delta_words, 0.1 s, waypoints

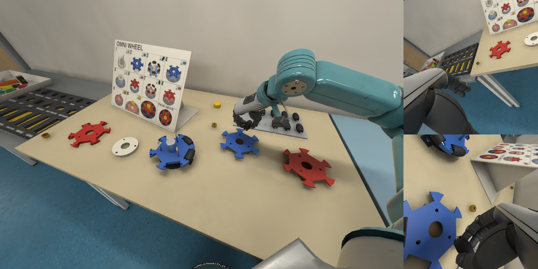R 162 305 365, 35 91 21, -82 18 55, 19, tips 15 30 124, 24 64 125, 6 64 125. L -482 115 -61, 0 100 0, 38 0 -92, 96, tips 15 12 123, 21 -106 124, 4 -106 125. Base. Head -23 44. Camera 383, 0 70 72, 100 0 0

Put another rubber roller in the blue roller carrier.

R left 87 up 11 near 27 tipnear 4 cw 15 tipright 7 close 14t500504499i499498500m500498499 L right 0 tipaway 0 B500500500 E501500
